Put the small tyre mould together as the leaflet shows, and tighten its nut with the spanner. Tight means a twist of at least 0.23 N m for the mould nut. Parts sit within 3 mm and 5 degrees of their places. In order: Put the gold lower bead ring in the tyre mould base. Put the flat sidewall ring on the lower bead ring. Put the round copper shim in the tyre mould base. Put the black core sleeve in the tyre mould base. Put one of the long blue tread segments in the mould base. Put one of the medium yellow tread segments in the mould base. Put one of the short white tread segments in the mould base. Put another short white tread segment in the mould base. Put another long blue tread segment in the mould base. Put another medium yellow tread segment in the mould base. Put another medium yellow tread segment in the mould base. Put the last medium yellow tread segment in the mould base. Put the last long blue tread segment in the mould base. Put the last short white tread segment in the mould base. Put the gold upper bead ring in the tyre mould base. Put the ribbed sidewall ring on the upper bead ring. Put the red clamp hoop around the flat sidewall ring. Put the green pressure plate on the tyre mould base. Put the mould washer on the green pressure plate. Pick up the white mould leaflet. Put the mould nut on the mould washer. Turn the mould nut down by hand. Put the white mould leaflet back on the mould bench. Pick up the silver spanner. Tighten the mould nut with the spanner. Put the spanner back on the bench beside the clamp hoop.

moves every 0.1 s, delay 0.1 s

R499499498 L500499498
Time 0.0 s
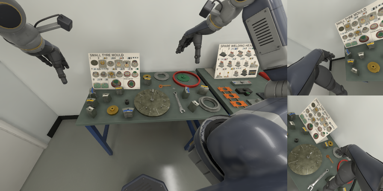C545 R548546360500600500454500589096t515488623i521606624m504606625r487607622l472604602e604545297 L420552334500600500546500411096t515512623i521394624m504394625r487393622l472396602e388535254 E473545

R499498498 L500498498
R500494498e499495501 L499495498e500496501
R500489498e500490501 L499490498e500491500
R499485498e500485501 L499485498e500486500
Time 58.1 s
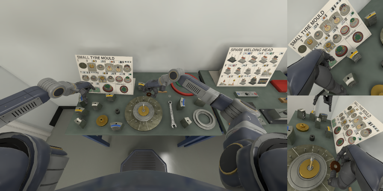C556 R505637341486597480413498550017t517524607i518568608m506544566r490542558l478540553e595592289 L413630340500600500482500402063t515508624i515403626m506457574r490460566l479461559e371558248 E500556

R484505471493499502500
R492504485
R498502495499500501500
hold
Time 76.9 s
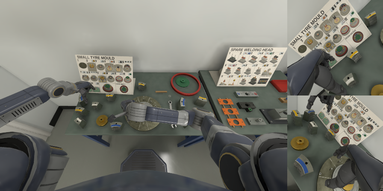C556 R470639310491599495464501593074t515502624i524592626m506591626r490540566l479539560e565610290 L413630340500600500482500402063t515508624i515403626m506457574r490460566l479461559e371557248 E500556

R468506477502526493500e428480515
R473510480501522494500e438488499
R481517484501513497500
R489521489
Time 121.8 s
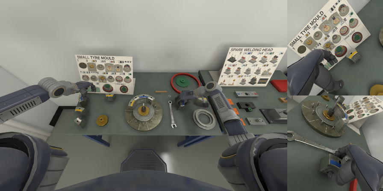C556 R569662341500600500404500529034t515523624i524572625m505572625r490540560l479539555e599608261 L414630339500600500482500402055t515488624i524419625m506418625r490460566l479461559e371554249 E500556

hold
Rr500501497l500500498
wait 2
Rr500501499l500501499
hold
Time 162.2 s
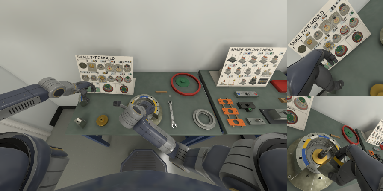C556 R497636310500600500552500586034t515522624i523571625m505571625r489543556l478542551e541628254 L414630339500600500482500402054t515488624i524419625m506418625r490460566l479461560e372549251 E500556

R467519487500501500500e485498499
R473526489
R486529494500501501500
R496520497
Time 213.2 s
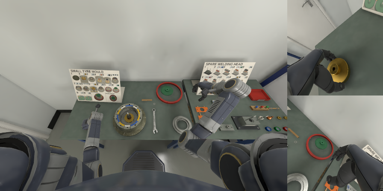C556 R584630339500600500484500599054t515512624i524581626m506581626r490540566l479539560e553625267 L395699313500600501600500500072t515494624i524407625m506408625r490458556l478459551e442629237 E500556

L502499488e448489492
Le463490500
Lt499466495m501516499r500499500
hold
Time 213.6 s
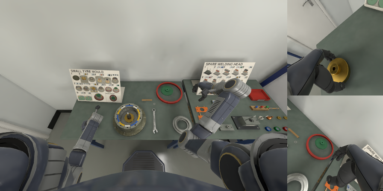C556 R585630339500600500484500599054t515512624i524581626m506581626r490540566l479539560e553625267 L395700310500600500600500500072t516494624i524407625m506408625r490458556l478459551e423625234 E500556

hold
hold
hold
L501494499
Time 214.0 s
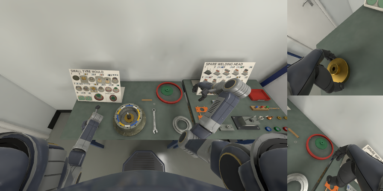C556 R584630339500600500484500599054t515512624i524581626m506581626r490540566l479539560e553625267 L395700310500600500600500500072t514494624i524407625m507407625r490457556l478459551e422625234 E500556

L502490499
L505483502
L509477507500501500500
L517474512500508500500t504466495i498517500m500518498e494498503
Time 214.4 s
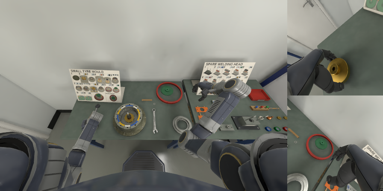C556 R585630339500600500484500599054t515512624i524581626m506581626r490540566l479539560e553625267 L397696311500600500600500499072t513494624i524407625m507407625r490457556l478459551e423625234 E500556

L523473516500516501500e490497502
L529469521500520501500e491498506
L533466526500521500500e493498511
L536465527500521500500e494498516
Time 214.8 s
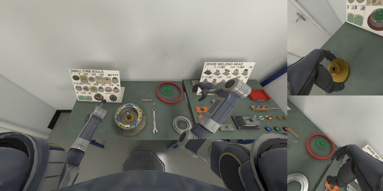C556 R585630339500600500484500599054t515512624i524581626m506581626r490540566l479539560e553625267 L410682321500600499596500471072t515494624i524407625m507408626r490457556l478459551e419624237 E500556

L538466526501521500500e493498518
L540467523501522500500e492497518
L543469519500524500500e492496519
L546472513500524500500e494497518
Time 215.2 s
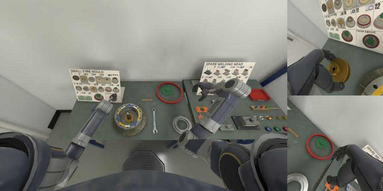C556 R584630338500600500484500599054t515512624i524581626m506581626r490540566l479539560e553625267 L425670331499600499583500444072t515494624i524407625m507408626r490457556l478459551e416623242 E500556

L549476507501523499500e497498516
L552483498501522499500e500499511
L553490490500521500500e502499508
L551495485500522500500e500499506
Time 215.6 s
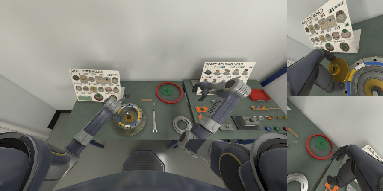C556 R584630338500600500484500599054t515512624i524581626m506581626r490540566l479539560e553625267 L450662332499600499555500417072t515494624i524407625m507408626r490457556l478459551e415622250 E500556

L548499483501522499500e498499504
L537503485500515499500e502501504
L526504489500507500500
L513502494
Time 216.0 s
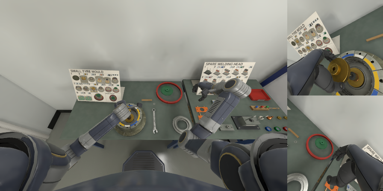C556 R584630338500600500484500599054t515512624i524581626m506581626r490540566l479539560e553625267 L466663327499600499535500406072t516494624i524407625m507408626r490457556l478459551e415622251 E500556

L504499497
hold
Lt500466495m500517498
hold
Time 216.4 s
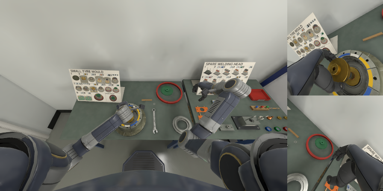C556 R584630338500600500484500599054t515512624i524581626m506581626r490540566l479539560e553625267 L468664326499600499534500406072t516494624i524407625m507408626r490457556l478459551e417623251 E500556

hold
hold
L499497498
hold
hold
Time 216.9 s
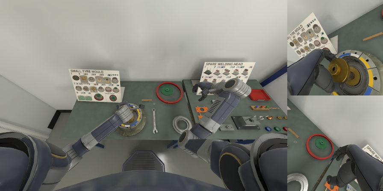C556 R584630338500600500484500599054t515512624i524581626m506581626r490540566l479539560e553625267 L468664326499600499534500406072t514494624i524407625m507408626r490457556l478459551e416623251 E500556

L500499498501500500500
L500501498
L499503498
L500504498t503466495
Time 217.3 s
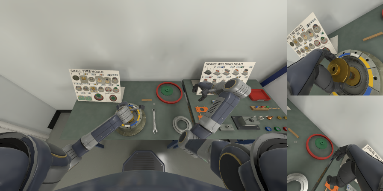C556 R584630338500600500484500599054t515512624i524581626m506581626r490540566l479539560e553625267 L468665326499600500534500406072t514494624i524407625m507408626r490457556l478459551e416623251 E500556

L500507498
L499512498
L499516499
L499519499
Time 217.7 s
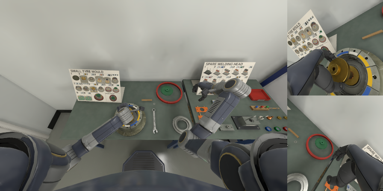C556 R584630338500600500484500599054t515512624i524581626m506581626r490540566l479539560e553625267 L468670326499600500534500406072t515494624i524407625m507408626r490457556l478459551e416622251 E500556

L500520498
L500518498
L500514498
L499508499
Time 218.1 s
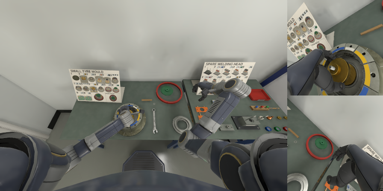C556 R584630338500600500484500599054t515512624i524581626m506581626r490540566l479539560e553625267 L468681326499600500534500406072t516494624i524407625m507408626r490457556l478459551e416623250 E500556

L499502499
hold
hold
hold
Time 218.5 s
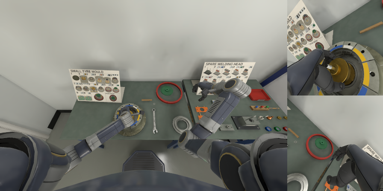C556 R584630338500600500484500599054t515512624i524581626m506581626r490540566l479539560e553625267 L468682326499600500534500406072t516494624i524407625m507408626r490457556l478459551e416623250 E500556

Rt500499501i500503500m500501500
Rt500487501i500516498m500509499r500500504l500500501
Rt499471496i499529493m499522496r499510529l500500515
Rt500461487i498536487m498538489r495546548l497520540
Rt499466482i497531484m498535486r495575536l492562538
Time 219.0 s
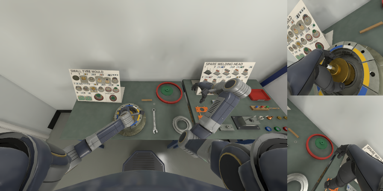C556 R584630338500600500484500599095t514491623i523604621m506598623r489543587l479538571e553625267 L468682326499600500534500406072t516494624i524407625m507408626r490457556l478459551e416623250 E500556

Rt500480485i498519488r499573508l490583506
Rm499512492l492559486
Rt501498497r502517493l500523484
Rm500503498r501509495l501507492 Lt500465495m500516498
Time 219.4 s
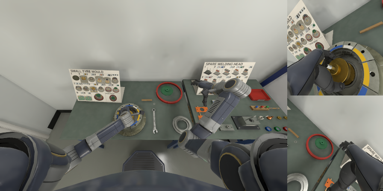C556 R584630338500600500483500599096t515464606i521629607m504630609r487625608l469620589e553625267 L468682326499600500534500406072t516494624i524407625m507408626r490457556l478459551e416623250 E500556

Rl501505494
Rl499504495e493498505
Re489497509
Re489496509
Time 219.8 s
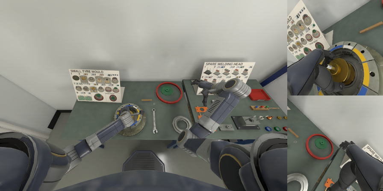C556 R584630338500600500484500599096t515464606i521629607m504630608r488630605l469625584e551624268 L468682326499600500534500406072t515494624i524407625m507408625r490457556l478459551e416623250 E500556

hold
hold
hold
R498514491500491500500t500501501i500499501m500499501r500500501l500499501 L499501498t500479499i499510501m500510499
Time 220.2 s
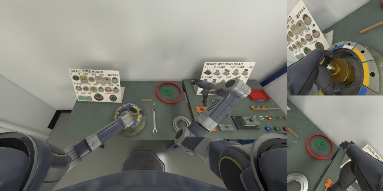C556 R584630338500600500483500599096t515464606i521629607m504630608r488630605l469625583e549624270 L468682326499600500534500406072t515494624i524407625m507408625r490457556l478459551e416623250 E500556

R495531484500482500500 Lt500497500i500502500m500502500
R493543479501476500500 Lt500501500i500499500m500499500
R492549476501472500500 Lt500502500i500498500m500498500
R492552474500470500500 L500500499t500503500i500497500m500497500
